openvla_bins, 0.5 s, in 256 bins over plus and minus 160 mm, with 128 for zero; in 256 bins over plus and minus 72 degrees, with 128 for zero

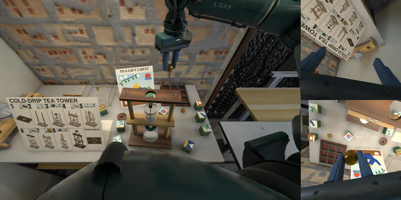R 75 -133 456, 0 66 75, -90 33 -29, 29. L -476 39 286, -30 32 90, -77 48 -43, 107. Base. Head -15 48. Camera 653, 0 -67 -74

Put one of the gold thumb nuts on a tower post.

86 138 98 128 106 104 41 128 128 128 128 128 128 249 128 128 128 128 128
